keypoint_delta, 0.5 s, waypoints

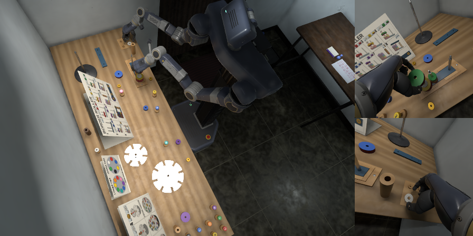R -186 1345 1101, 4 98 -17, -97 0 -24, 25, tips 15 19 124, 15 75 125, 6 43 74, -10 40 66, -21 39 59. L -95 1248 800, -5 98 17, 95 0 32, 33, tips 15 -14 125, 15 -79 125, 6 -45 63, -10 -43 56, -22 -42 51. Base. Camera 1393, 12 93 35, 99 -13 0

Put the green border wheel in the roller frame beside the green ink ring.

R500500500504500501496500499t500500500i500500500m500500500r500500500l500500500 L500512500486501494515500504t500492499i501508499m500500500r500501500l500500500 B500500500
